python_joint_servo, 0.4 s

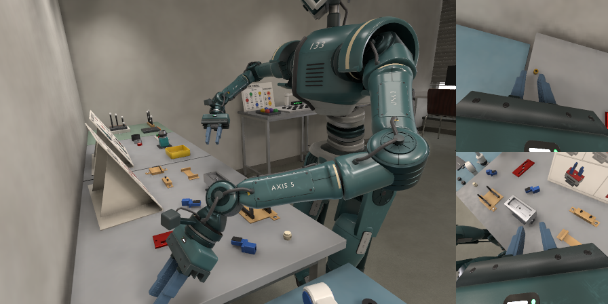R joints 70 87 -95 122 -69 30 -50, 390 -248 161, 35 64 -68, 88 -47 1, 31. L joints 41 45 -55 76 23 -46 -126, 627 369 46, 68 16 -71, 22 -98 -1, 24. Torso joints 473. Base. Camera 584 782 421, -23 -93 -28, -96 26 -7
right.servo_j([1.222, 1.514, -1.664, 2.123, -1.196, 0.521, -0.872])
right.gripper.move(0.031)
left.servo_j([0.713, 0.784, -0.962, 1.326, 0.408, -0.811, -2.207])
left.gripper.move(0.024)
torso.move(0.473)
base.move(0.000, 0.000, 0.000)

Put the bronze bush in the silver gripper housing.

left.servo_j([0.739, 0.737, -0.971, 1.243, 0.413, -0.782, -2.232])
